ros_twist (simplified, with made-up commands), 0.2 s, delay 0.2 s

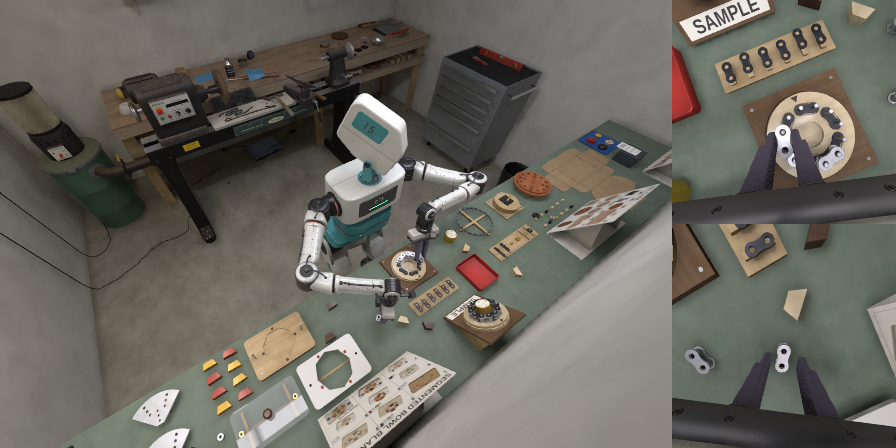R 490 -209 908, 0 -1 -100, 80 -60 0, 39. L 373 100 941, 26 -8 -96, -25 -97 1, 23. Base. Camera 757 -598 2095, -52 32 -79, 54 84 -1

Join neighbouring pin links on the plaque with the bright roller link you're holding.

right_twist: {linear: {x: 0.000, y: 0.000, z: 0.000}, angular: {x: 0.00, y: 0.00, z: 0.00}}
right_gripper: {position: 0.039}
left_twist: {linear: {x: -0.001, y: 0.002, z: -0.014}, angular: {x: 0.00, y: 0.00, z: 0.00}}
left_gripper: {position: 0.018}
cmd_vel: {linear: {x: 0.000, y: 0.000}, angular: {z: 0.00}}
